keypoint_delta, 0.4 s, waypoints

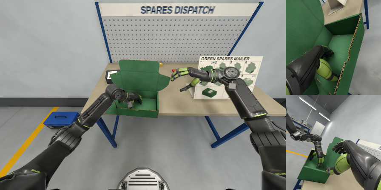R 183 314 391, -71 70 2, -68 -70 22, 68, tips 15 6 125, 21 88 125, 4 88 126, -13 88 122, -27 91 109. L -53 515 406, 1 100 2, -74 2 -68, 81, tips 15 3 124, 21 -94 125, 4 -93 125, -12 -95 122, -27 -95 107. Base. Head 0 45. Camera 532, 0 71 71, 100 0 0

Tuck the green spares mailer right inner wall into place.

R527488521444461509488446526t501500500i500500501m500500500r500500500l500500501 L500508500510499509488501488t501491501i500500500m500496501r500500500l500500500
